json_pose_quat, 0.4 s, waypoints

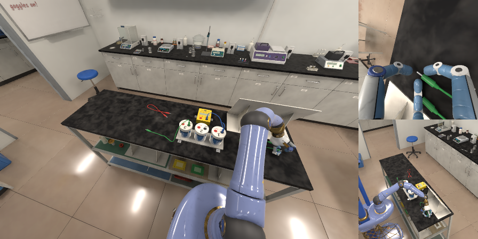R 546 -364 11, -13 -56 -82, 18 80 -57, 26, tips 0 -21 133, 18 10 132, -18 10 132. Base. Head 15 47. Camera 17 171 706, 66 18 -73, 26 -97 0
{"arm": {"position": [0.546, -0.364, 0.011], "rotation": [0.036, -0.108, -0.948, 0.298], "gripper": 0.026, "thumb": [0.000, -0.021, 0.133], "index": [0.018, 0.010, 0.132], "middle": [-0.018, 0.010, 0.132]}, "base": [0.000, 0.000, 0.000], "head": [0.260, 0.821]}

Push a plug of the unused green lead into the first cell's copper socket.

{"arm": {"position": [0.549, -0.347, 0.010], "rotation": [0.037, -0.107, -0.948, 0.297], "thumb": [0.000, -0.022, 0.133], "index": [0.019, 0.011, 0.133], "middle": [-0.018, 0.011, 0.132]}, "head": [0.259, 0.821]}
